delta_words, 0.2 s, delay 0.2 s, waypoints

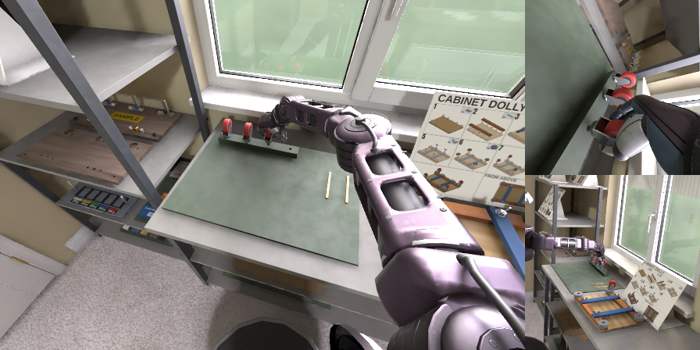R 26 488 620, 20 91 37, -90 2 43, 23, tips 14 22 104, 18 57 106, 4 57 105, -10 53 102, -23 53 91. Base. Head -15 49. Camera 563, 0 76 66, 100 0 0

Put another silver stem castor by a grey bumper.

R right 4 up 61 near 33 tipaway 0 close 15t501524491i499483495m500495498r500496499l500500500 B500500500 E501500
